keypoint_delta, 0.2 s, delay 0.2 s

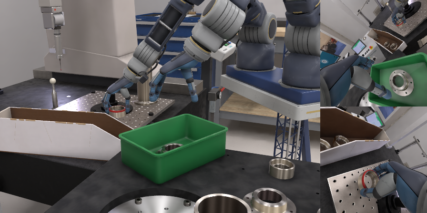R -150 392 1147, 0 100 0, -100 0 -2, 51, tips 13 9 105, 18 73 105, 3 72 105, -11 65 102. L 32 248 814, 0 100 0, 97 0 -24, 81, tips 13 8 104, 18 -87 105, 3 -87 106, -11 -88 102. Camera 481, 0 32 95, 100 1 0

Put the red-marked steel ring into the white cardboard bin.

R455439463485501497515500502t502537489i499475496m500485497r500498499 L500500500t500500501i500499500m500500500r500500500
